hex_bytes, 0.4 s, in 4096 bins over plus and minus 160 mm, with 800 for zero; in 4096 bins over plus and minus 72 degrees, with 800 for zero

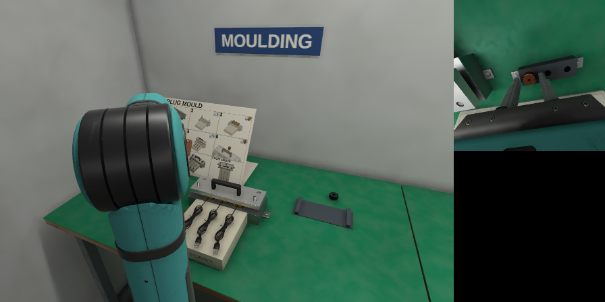R -217 537 781, 0 100 0, -91 0 41, 38. Base. Camera 1382, -2 48 88, 100 3 0

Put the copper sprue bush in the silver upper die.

8027FF83E800800800A7C800800800
